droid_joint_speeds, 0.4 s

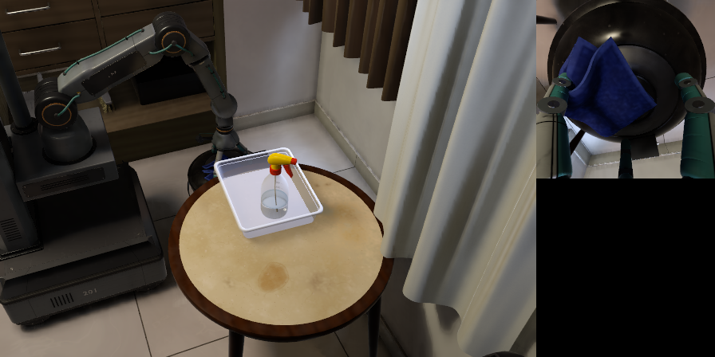R joints 4 59 100 -6 24 -55, 561 -36 345, 0 0 -100, 71 71 0, 142, tips 0 -83 146, 71 41 147, -70 41 147. Torso joints 142. Camera 131 -1451 1666, 28 67 -69, 93 -37 2

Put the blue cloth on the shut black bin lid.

[0.00, -0.04, 0.01, -0.01, 0.03, -0.01, 0.00, 0.000, 0.000, 0.000, 0.000, 0.000, 0.000, 0.000, 0.000, 0.000, 0.000]
